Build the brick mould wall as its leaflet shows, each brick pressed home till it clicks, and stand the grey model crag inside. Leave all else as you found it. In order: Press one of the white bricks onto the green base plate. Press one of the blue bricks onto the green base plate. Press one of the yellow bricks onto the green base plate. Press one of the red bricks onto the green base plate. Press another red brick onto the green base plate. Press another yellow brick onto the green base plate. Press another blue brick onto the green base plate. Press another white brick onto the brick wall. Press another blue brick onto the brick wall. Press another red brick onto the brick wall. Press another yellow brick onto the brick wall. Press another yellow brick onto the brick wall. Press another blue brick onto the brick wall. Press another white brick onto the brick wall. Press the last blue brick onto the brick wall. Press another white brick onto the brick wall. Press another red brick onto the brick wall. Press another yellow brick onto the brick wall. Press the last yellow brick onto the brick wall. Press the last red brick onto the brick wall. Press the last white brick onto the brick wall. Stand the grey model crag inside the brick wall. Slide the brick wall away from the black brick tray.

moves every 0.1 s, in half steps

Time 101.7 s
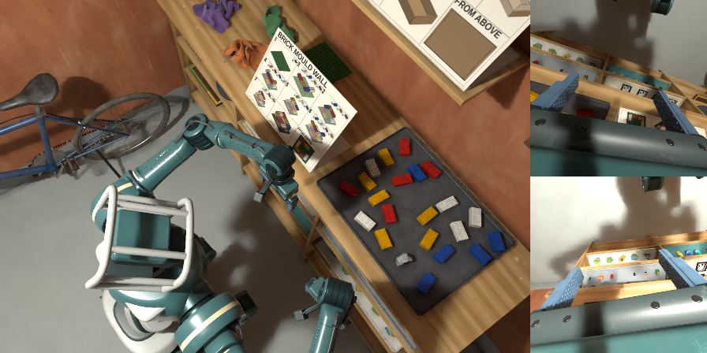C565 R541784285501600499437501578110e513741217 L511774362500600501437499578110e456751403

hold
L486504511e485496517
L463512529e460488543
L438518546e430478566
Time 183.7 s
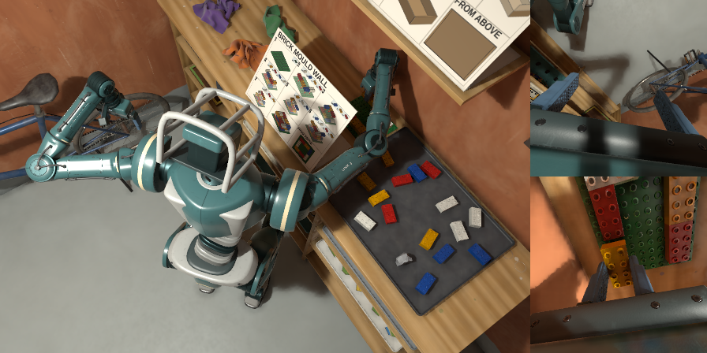C565 R601815478500600500415500448030e585778406 L380802442500600500405500531110e337773386

hold
hold
hold
hold
R499512498
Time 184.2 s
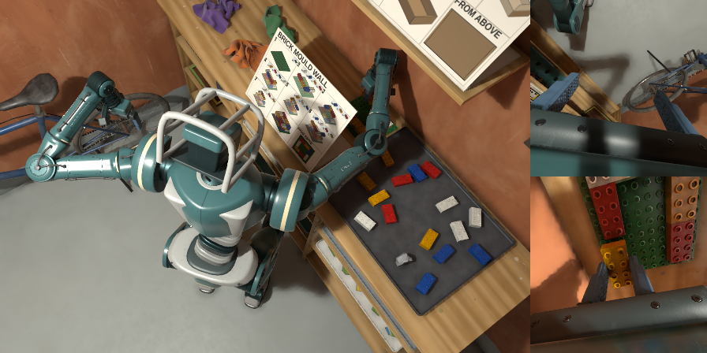C565 R601815478500600500415500447030e584778407 L380803442500600500405500530110e337773386

R496522497
R498528496
R499528498
R500522500
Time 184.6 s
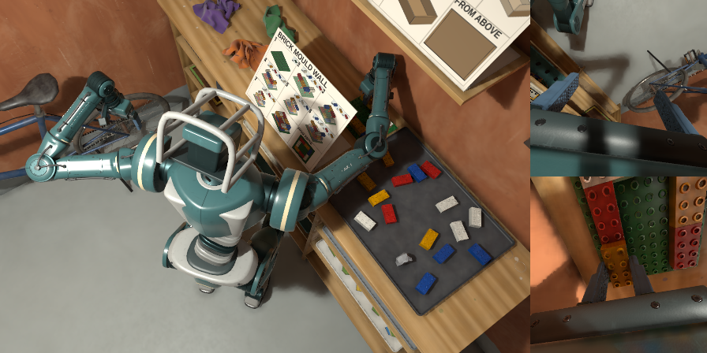C565 R601820478500600500415500447030e585781406 L380803442500600500405500530110e337773386

R500514500
R500510500
R502510499
hold
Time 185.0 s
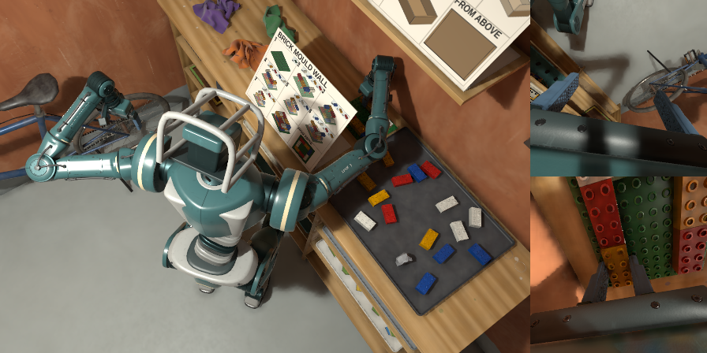C565 R601823478500600500415500447030e585782405 L380803442500600500405500530110e337773386

hold
hold
R500512500
R500522500
R500530500
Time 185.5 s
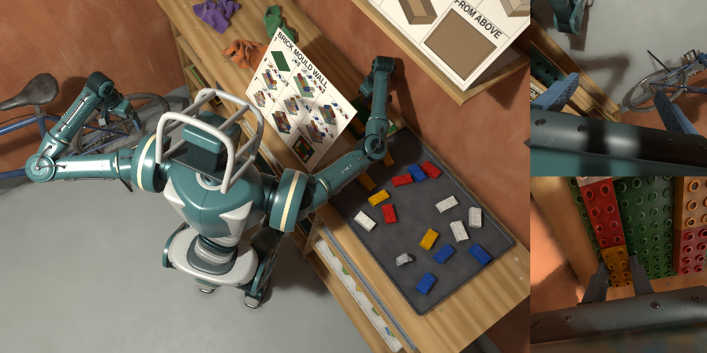C565 R601823478500600501415501447030e585782405 L380803442500600500405500530110e337773386

R499536498
R501536497
R501532497e502506499
R502516499e500496500
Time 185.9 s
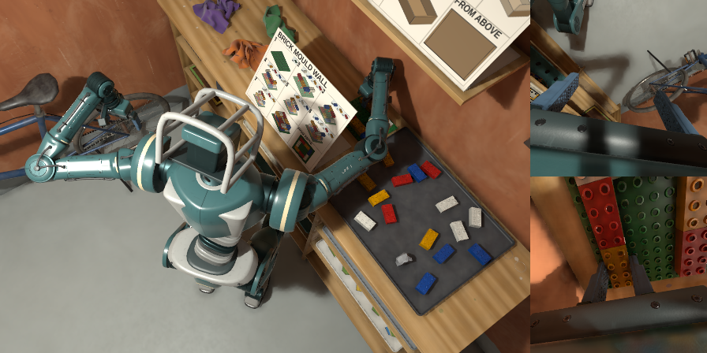C565 R601824478500600502415501447030e586783405 L380803442500600500405500530110e337773386

R500504500
R500502500
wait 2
R499502498497500499515
hold
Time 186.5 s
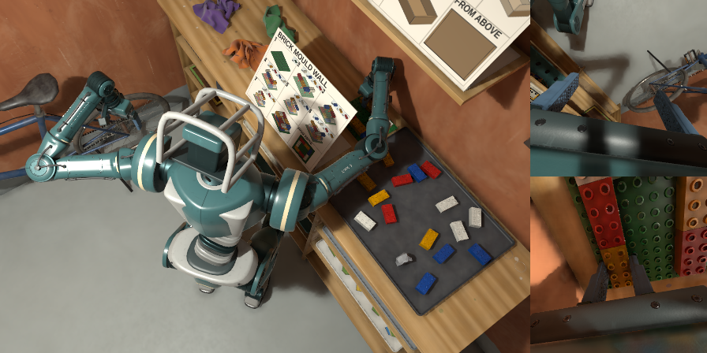C565 R601824478500600500415500447030e586782405 L380802442500600500405500530110e337773386

hold
hold
hold
hold
R500500500500500500500
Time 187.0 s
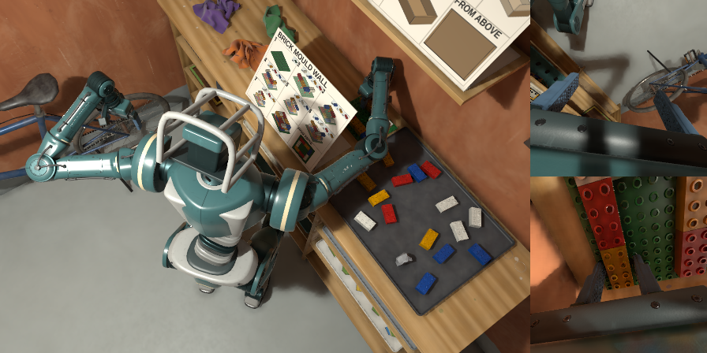C565 R601824478500600500415500447045e586782405 L380803442500600500405500530110e337773386

hold
R502494499
R501470497
R503446487500502500500
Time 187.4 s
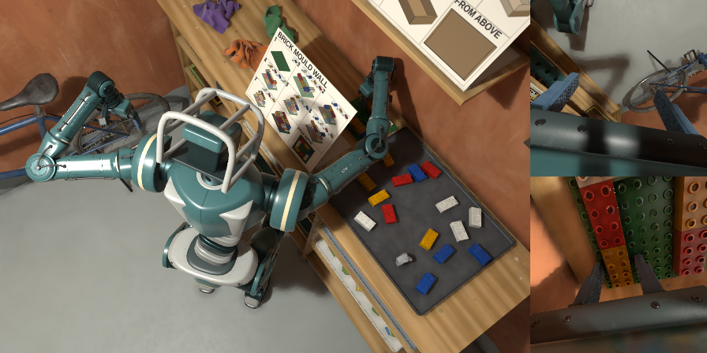C565 R601822478500600500415500447045e586781405 L380802442500600500405500530110e337773386

R506446454500510500500
R512462420500518500500
R517480395498522501500
R516492389499524503500
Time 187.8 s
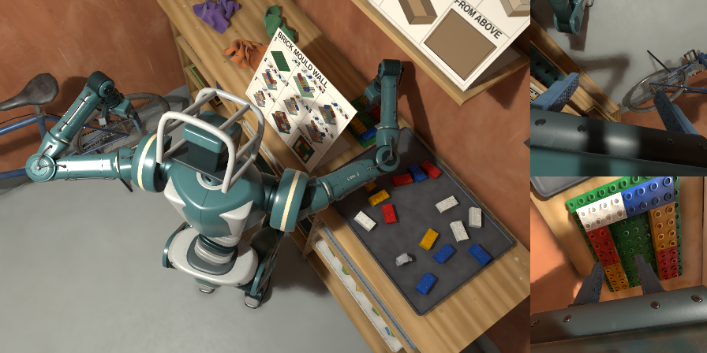C565 R603813463501600500410501457045e594780391 L380802442500600500405500530110e337773386

R517498386499524503500
R516500385498524501500
R516498385498526501500
R515498387499526503500
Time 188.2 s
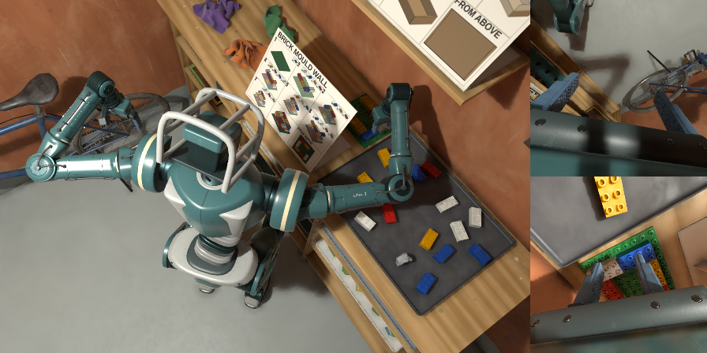C565 R607813439501600501403501474045e601781367 L380803442500600500405500530110e337773386

R515498387499524503500
R518500388498524501500
R517498386498524501500
R516498389499524503500
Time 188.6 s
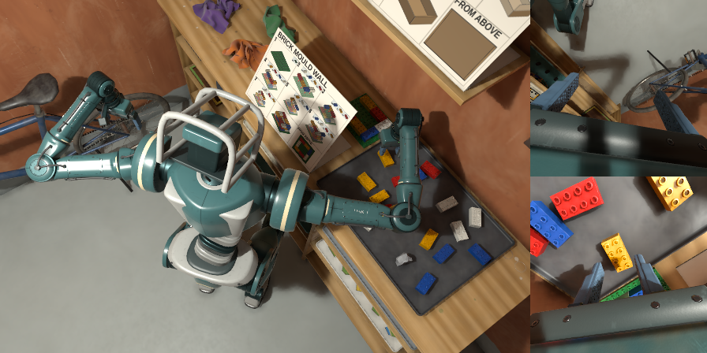C565 R610812418501600500401501490045e600776343 L380803442500600500405500530110e337773386

R516498389499524503500e468462395
R518498388498524501500e458464398
R518496388500524500500e450472400
R518498388500524500500
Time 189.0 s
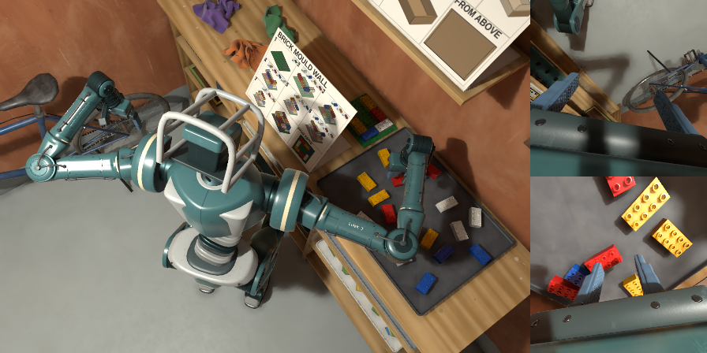C565 R614812395500600500400500507045e592768321 L380803442500600500405500530110e337773386

R518498388500524500500
R516498389498524501500
R518498388498524501500
R520498387500524500500
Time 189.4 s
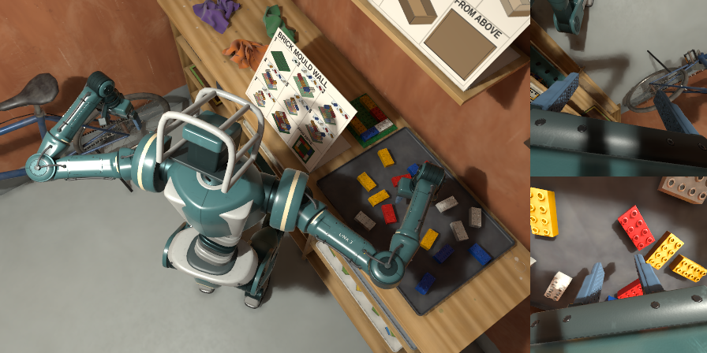C565 R618812368500600500404500527045e578763304 L380803442500600500405500530110e337773386

R518496388500524500500e438492448
R518496388499524498500e442500455
R519498390497524499500
R518498388498524501500
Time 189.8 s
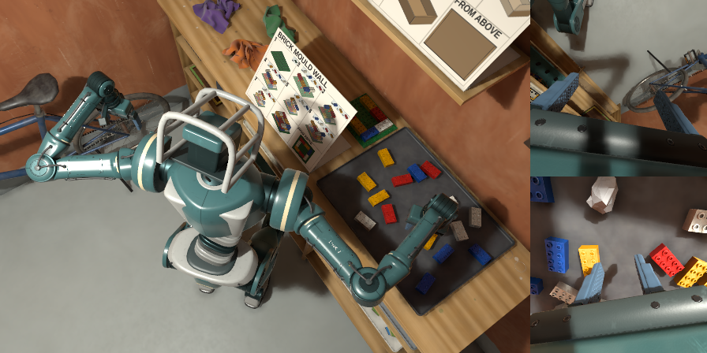C565 R622811344500600500410500544045e566762294 L380803442500600500405500530110e337773386

R518498388500524500500
R518498388499524498500
R519498390497524499500
R518502397498522501500
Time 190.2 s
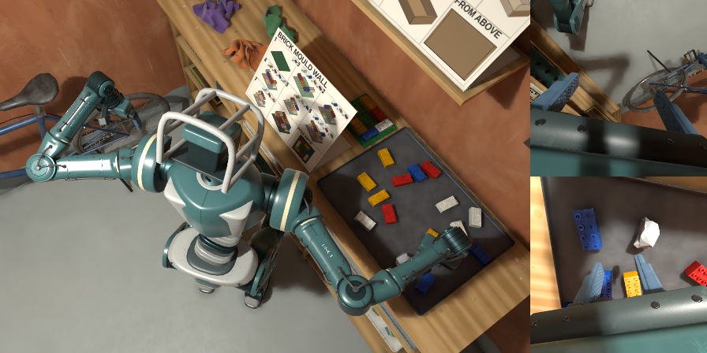C565 R626811320500600500419500559045e557761289 L380803442500600500405500530110e337773386

R513510418500516500500
R509518442499510498500
R504514469
hold
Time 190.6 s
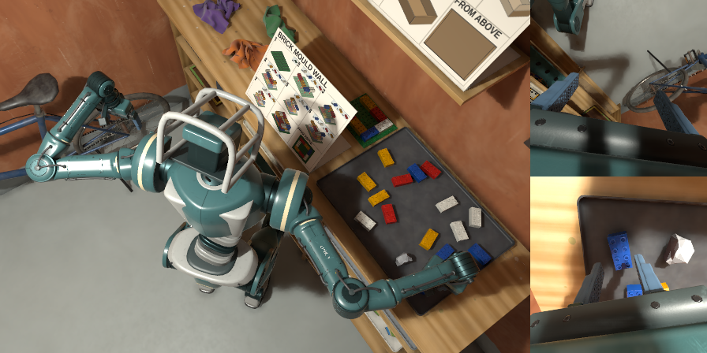C565 R628813308500600500424500565045e555763288 L380803442500600500405500530110e337773386

hold
hold
hold
R497518504500504500500
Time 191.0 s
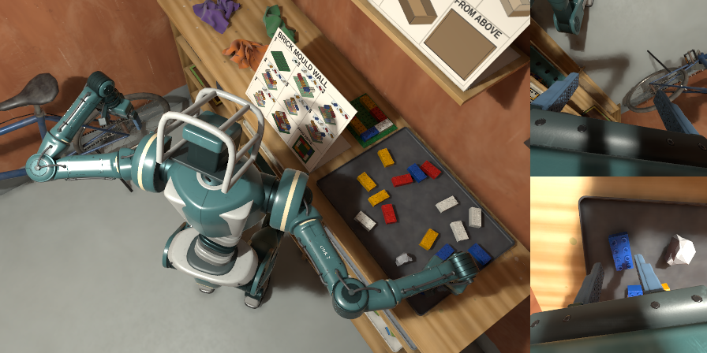C565 R628814307500600500425500566045e555763288 L380803442500600500405500530110e337773386

R495536507
R495546507501504502500
R497544504
R500534500500500500500
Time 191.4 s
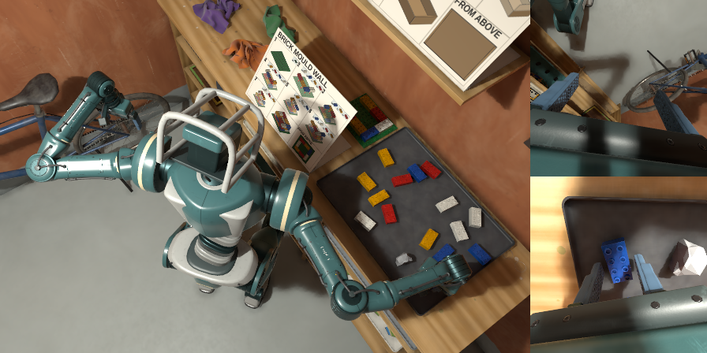C565 R627823308500600500426500568045e555766287 L380803442500600500405500530110e337773386

R500520500
R500510500
hold
hold
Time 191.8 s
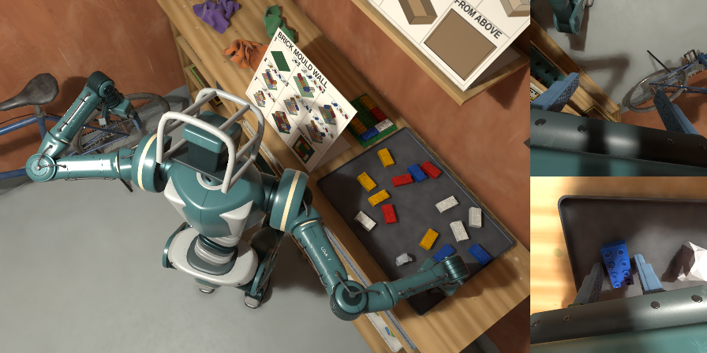C565 R627825308500600500426500567045e555767287 L380803442500600500405500530110e337773386

R500500500500500500477
hold
hold
hold
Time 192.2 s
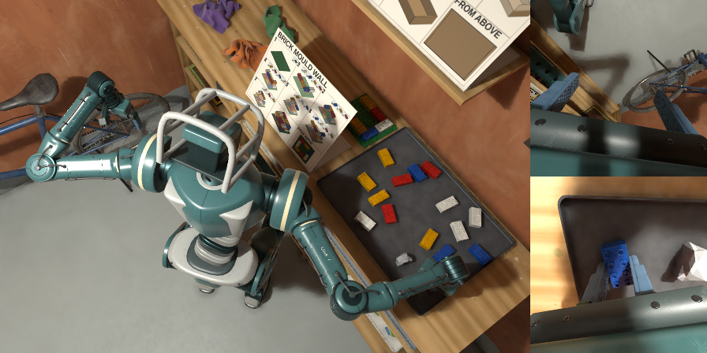C565 R627825308500600500426500567031e555767287 L380803442500600500405500530110e337773386

R500494500
R500464500
R499432503e499480503
R500416518e505474506
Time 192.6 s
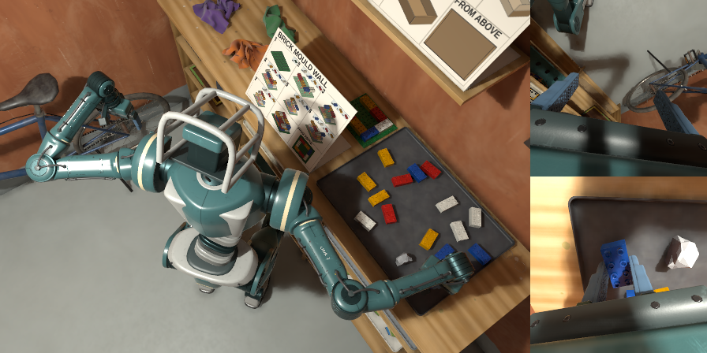C565 R627815309500600500426500567030e554764288 L380803442500600500405500530110e337773386

R501420538500502500500
R499448570500504500500
R497480597500504500500
R496498612501504502500
